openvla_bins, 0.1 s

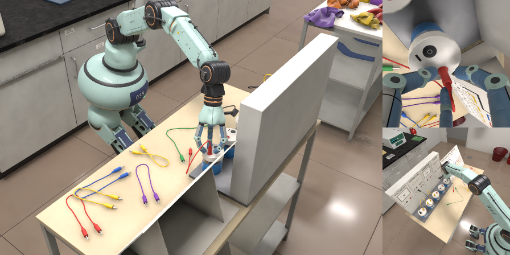R 62 68 1321, -5 95 30, -2 30 -95, 28, tips 0 -22 147, 19 11 147, -19 11 147. Base. Camera 984, 2 -79 -61

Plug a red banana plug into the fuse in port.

129 122 125 128 128 128 50 128 128 128 128 128 128 128 128 128 128 128 128
